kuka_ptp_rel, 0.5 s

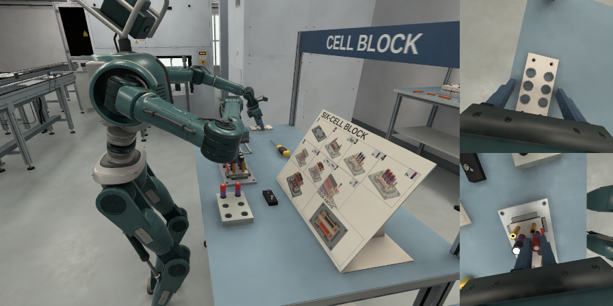R joints 71 41 -82 120 -105 93 -12, 369 -128 72, 0 0 -100, -100 0 0, 17. L joints 83 45 -105 58 -89 49 15, 638 393 18, 37 0 -93, 0 -100 0, 82. Torso joints 431. Base. Camera 208 -950 484, 16 89 -42, 98 -18 -1

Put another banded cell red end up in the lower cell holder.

R: PTP_REL {A1 -0.31, A2 -0.06, A3 -0.26, A4 -0.25, A5 -0.43, A6 -0.33, A7 -0.14}
R: GRIP(0.0)
L: PTP_REL {A1 -0.39, A2 -0.14, A3 0.00, A4 -0.18, A5 -0.06, A6 -0.36, A7 0.01}
L: GRIP(59.9)
